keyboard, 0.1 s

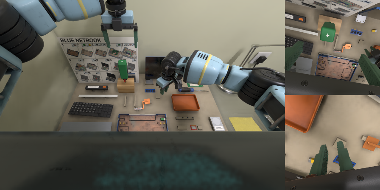R 126 523 402, 0 100 0, -76 0 -65, 20. L -90 274 472, 0 100 0, 100 0 0, 110. Base. Head 0 54. Camera 1417, 0 81 58, 100 0 0

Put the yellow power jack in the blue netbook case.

R> a2 w6 e4
